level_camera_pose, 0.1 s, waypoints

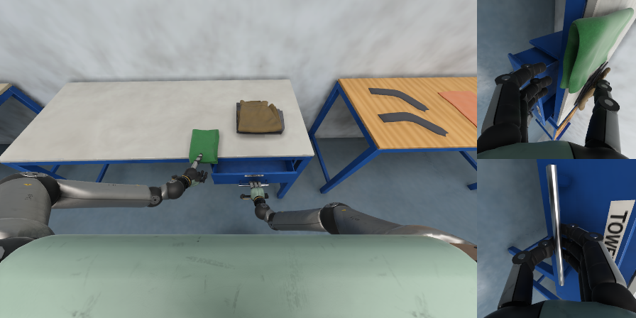R 93 914 377, -10 58 81, -1 -82 58, 0, tips 0 -4 142, 23 5 145, 0 5 145, -23 2 144. L -197 753 398, 26 64 72, 0 -75 67, 75, tips 0 78 144, 23 -25 147, 0 -15 147, -23 -21 147. Base. Head 0 58. Camera 1563, 0 85 53, 100 0 0
R523728344490558581499418558000t500500500i500500500m500500500r500500500 L451688350526564572500425567075t500500500i500500500m500500500r500500500 B500500500 E500500

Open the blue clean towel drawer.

R523728332490557581499418558000t500522486i500489495m500488494r500493496 L450688349526565572500426567075t500499500i500499500m500500499 E498500
